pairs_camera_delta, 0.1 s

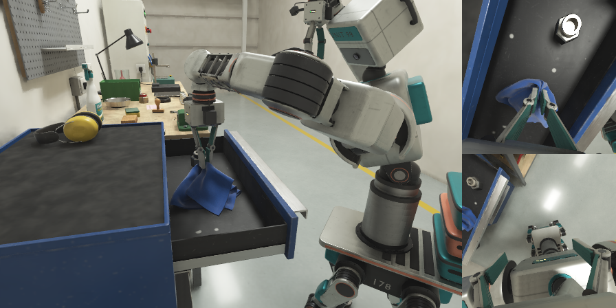R 291 -326 964, 4 94 34, 52 -31 80, 144. L -75 23 818, -1 93 37, 90 -15 41, 8. Camera 1248, 1 -93 -37

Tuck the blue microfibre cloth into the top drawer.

R: position x=+0 y=+0 z=+0 rotation rx=-0.1 ry=+0.1 rz=-0.1 | L: position x=-3 y=+15 z=+22 rotation rx=+0.0 ry=+0.5 rz=+0.2 grip=-3
